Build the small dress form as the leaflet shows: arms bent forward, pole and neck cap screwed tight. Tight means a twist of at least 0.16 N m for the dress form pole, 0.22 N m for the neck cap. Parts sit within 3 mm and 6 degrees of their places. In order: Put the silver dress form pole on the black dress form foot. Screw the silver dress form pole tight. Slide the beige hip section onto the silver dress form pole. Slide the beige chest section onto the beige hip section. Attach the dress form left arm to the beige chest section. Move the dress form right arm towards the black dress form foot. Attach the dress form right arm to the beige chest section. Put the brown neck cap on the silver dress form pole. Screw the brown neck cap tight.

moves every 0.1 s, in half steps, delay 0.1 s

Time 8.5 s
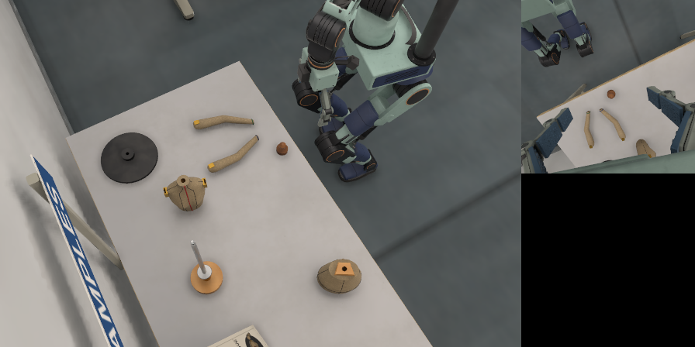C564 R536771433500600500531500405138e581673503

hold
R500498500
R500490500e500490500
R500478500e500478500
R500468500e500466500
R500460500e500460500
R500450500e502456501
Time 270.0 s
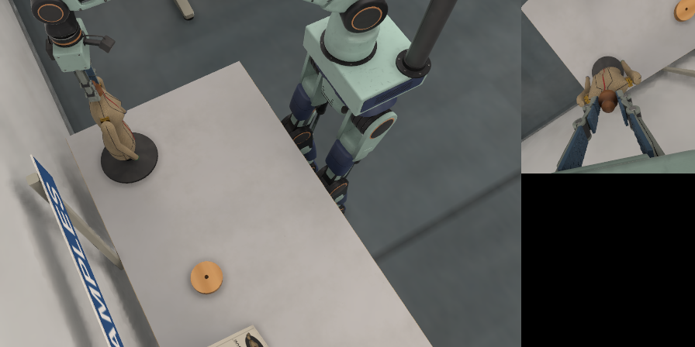C564 R398739422498600500510500401035e484659444

R500500500500580500500
R500500500500580500500
R500500500498580501500
R500500500498580501500
R500500500498578501500
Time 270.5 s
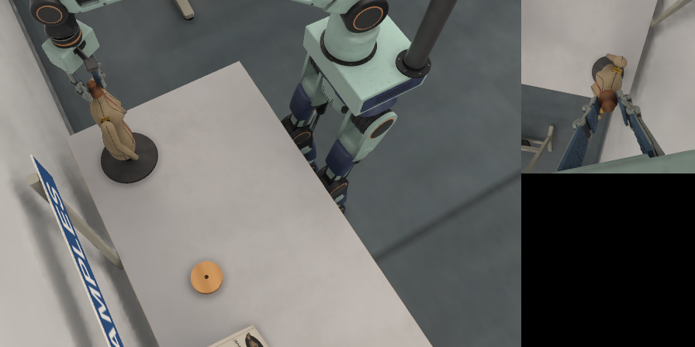C564 R398739422498600501439500420035e484659440

R500500500498580501500
R500500500498580501500
R500500500498580501500
R500500500498578501500
R500500500498580501500
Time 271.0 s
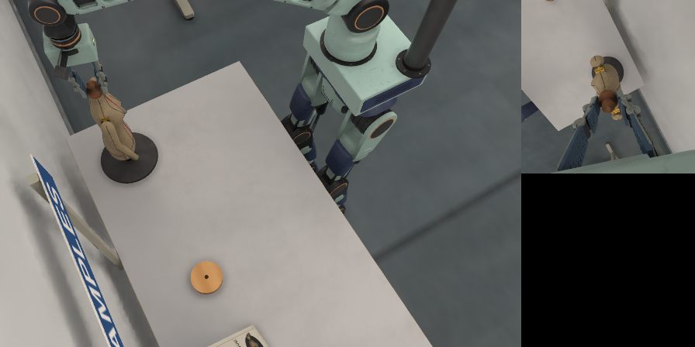C564 R398739422499600501402500482035e485661437

R500500500500580500500
R499500498500580500500
R500500500500580500500
R500500500500578500500
R500500500500580500500
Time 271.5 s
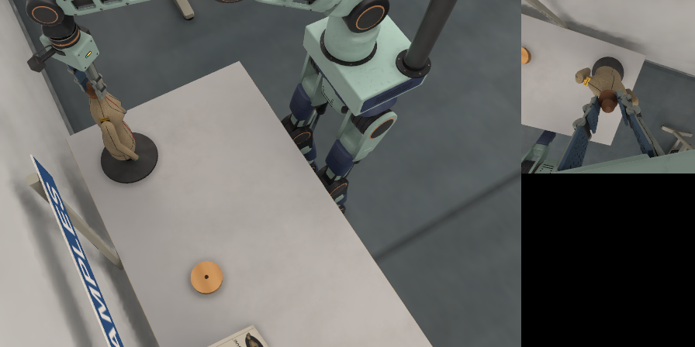C564 R398739422500600501416500554035e484662434

R500500500500562500500
R500500500500532500500
hold
hold
R500500500500500500519
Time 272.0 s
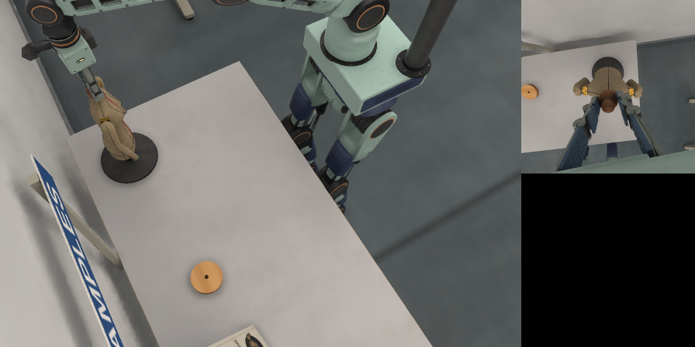C564 R398739422501600501441500580035e484663433

hold
hold
hold
hold
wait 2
R500500500500474500500
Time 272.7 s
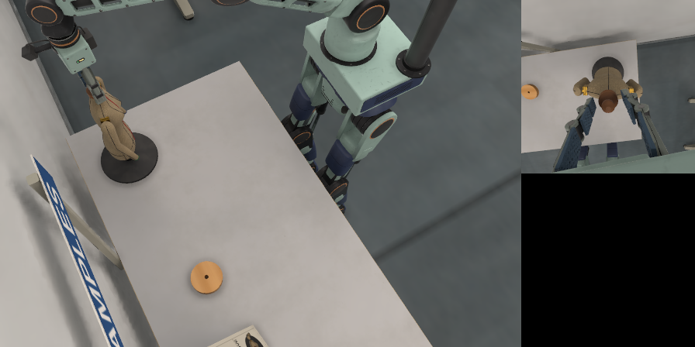C564 R398739422501600501441500580054e484663433

R500500500500426500500
R500500500500392500500
R501500502500380500500
R500500500500380500500
R498500501501382502500
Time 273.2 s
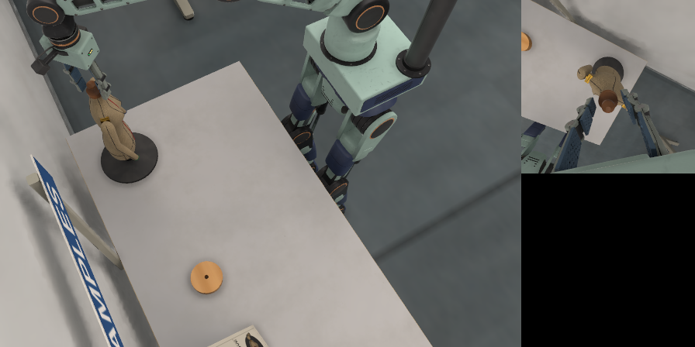C564 R398739422500600501403500523054e484662435

R500500500501380502500
R500500500500380500500
R500500500500380500500
R500500500500380500500
R502500499500380500500
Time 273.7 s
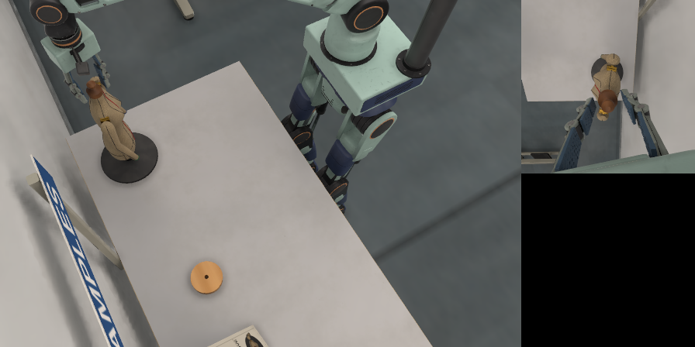C564 R398739422498600500436499423054e485659439

R500500500501380502500
R498500501501380502500
R500498500502382499500
R500500500502406499500
R500502500500454500500
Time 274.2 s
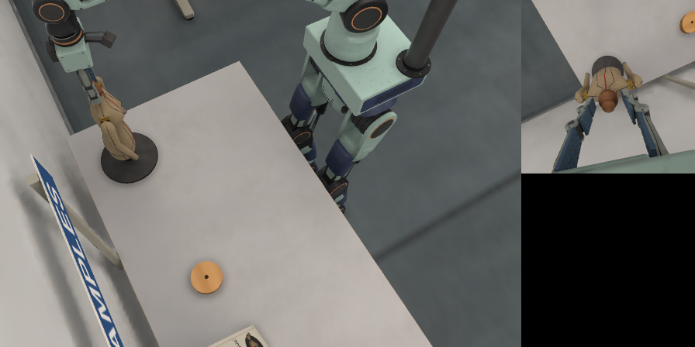C564 R398739422498600499542500409054e484659445

hold
R500498500500500500500
hold
hold
hold
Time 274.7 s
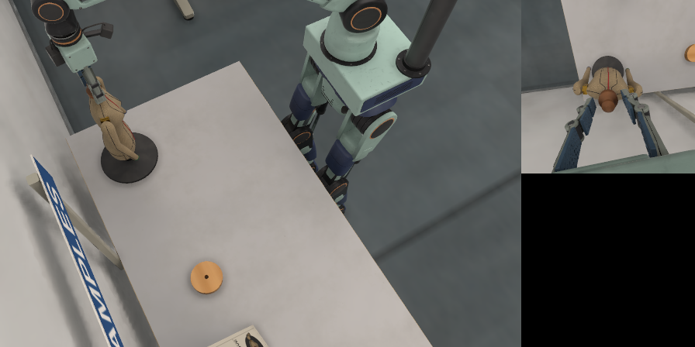C564 R398739422498600499560500420054e483659446

R500500500500500500460
R500500500500500500460
R500500500500500500460
R500500500500500500460
R500500500500500500465
hold
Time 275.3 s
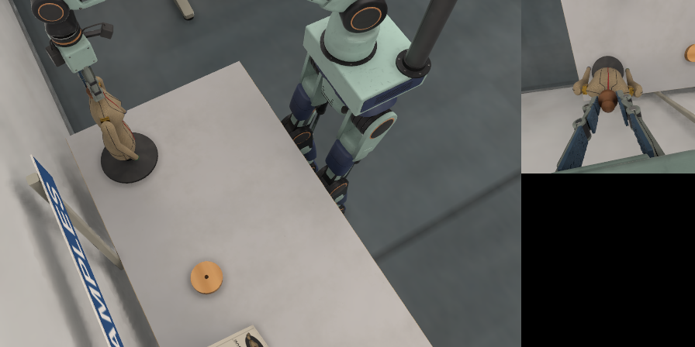C564 R398739422498600499560500420035e483659445

hold
hold
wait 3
R500500500500518500500
R500500500500550500500
R500500500500572500500
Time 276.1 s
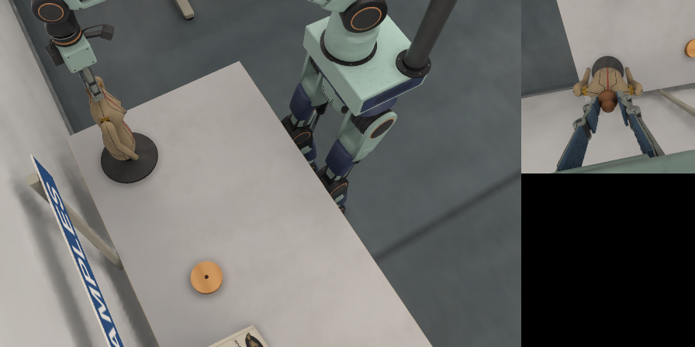C564 R398739422498600499551500414035e483659445

R500500500500580500500
R500500500500580500500
R500500500500580500500
R500500500500580500500
R500500500498578501500
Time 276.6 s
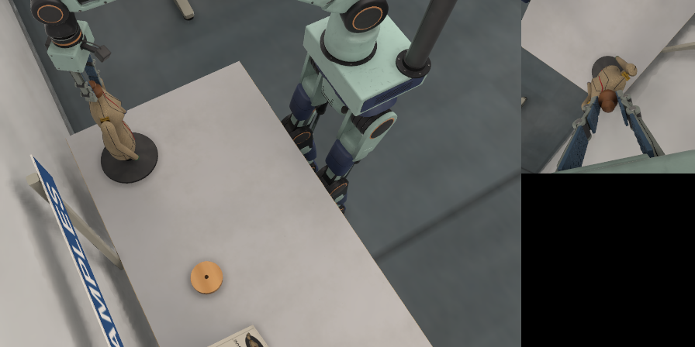C564 R398739422498600500480500402035e484659442

R500500500498580501500
R500500500498580501500
R500500500497578500500
R500500500498580501500
R500500500500580500500
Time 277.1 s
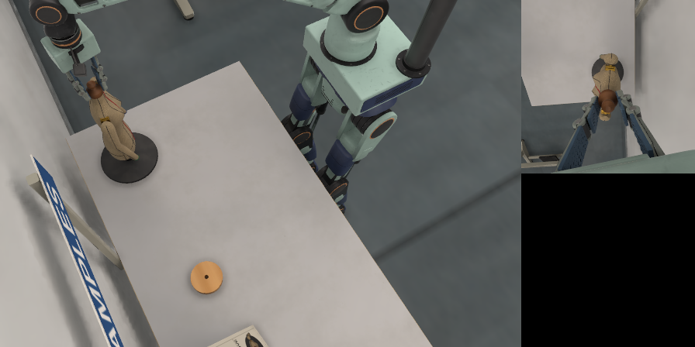C564 R398739422499600501419500441035e485660438

R500500500500580500500
R500500500498580501500
R500500500498580501500
R500500500500580500500
R500500500500580500500
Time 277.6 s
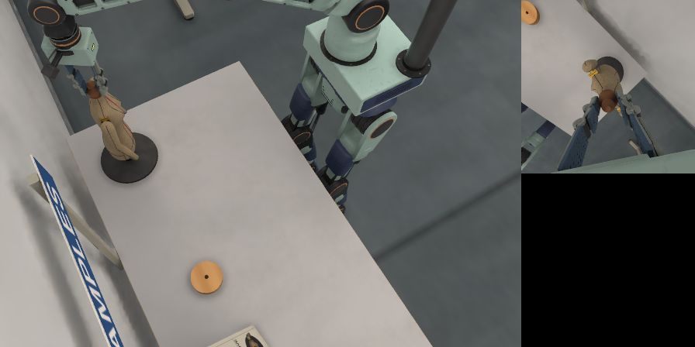C564 R398739422500600501401500513035e485661435

R500500500500580500500
R500500500500580500500
R500500500500580500500
R500500500500564500500
R500500500500532500500
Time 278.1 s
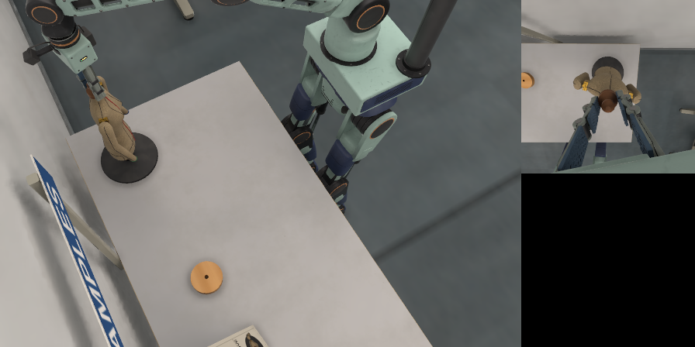C564 R398739422501600501437500578035e484663432

R500500500500510500500
R500500500500498500500
hold
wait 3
R500500500500500500519
hold
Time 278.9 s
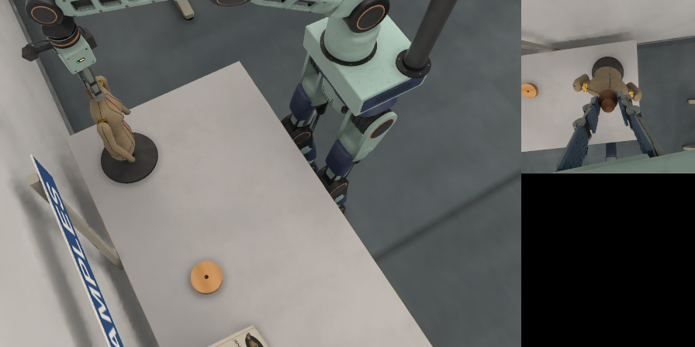C564 R398739422501600501440500580035e484663432

hold
hold
hold
hold
hold
R500500500500482500500
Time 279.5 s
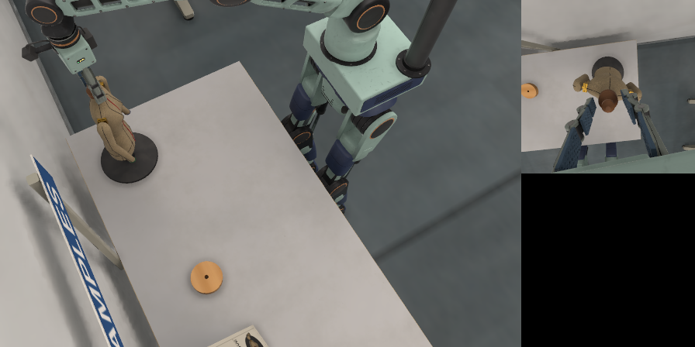C564 R398739422501600501440500580054e484663432

R500500500500440500500
R498500501500404500500
R500500500500390500500
R500500500500388500500
R500500500500406500500
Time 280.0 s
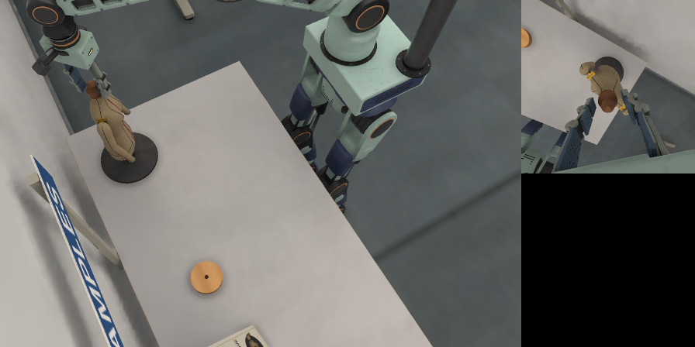C564 R398739422500600501402500521054e484662434

R500500500500448500500
hold
hold
R500500500500500500500
R500500500
hold
